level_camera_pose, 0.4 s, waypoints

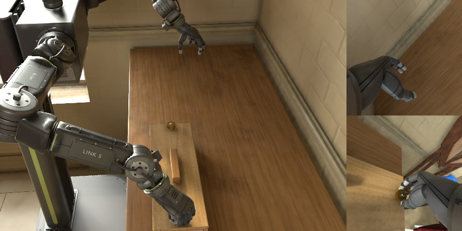R 15 783 569, 0 100 1, 93 0 -38, 7, tips 1 27 104, 23 55 105, 6 37 58, -9 34 53, -18 34 48. L 66 701 1288, 0 100 0, -100 0 5, 60, tips 12 -3 104, 20 -75 106, 6 -76 105, -8 -34 55, -18 -33 50. Base. Camera 893, 0 62 78, 100 0 0
R504696392500600501593500462007t500500500i500500500m500500500r500500500l500500500 L516675572500600500400500505060t500500500i500500500m500500500r500500500l500500500 B500500500

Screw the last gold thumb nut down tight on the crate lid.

R504696392500600501592500462000t515506498i491493497r500500499
